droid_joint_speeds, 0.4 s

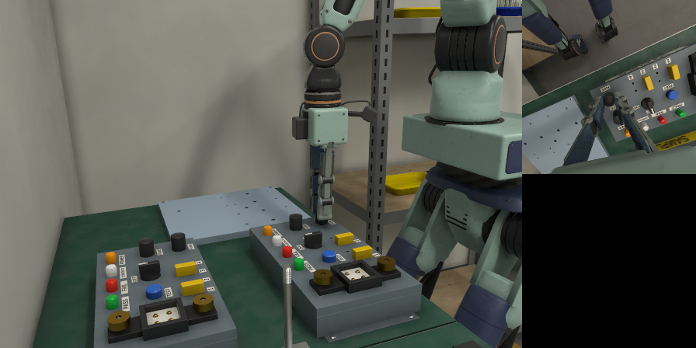R joints -29 26 -27 134 28 25 -12, 368 29 68, 1 0 -100, 16 99 0, 23. Torso joints 380. Base. Camera 713 704 348, -31 -91 -28, -94 33 -3

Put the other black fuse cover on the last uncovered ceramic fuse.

[-0.45, 0.15, -0.51, 0.00, 0.56, 0.15, 1.47, 1.00, 0.003, 0.000, 0.000, 0.000]
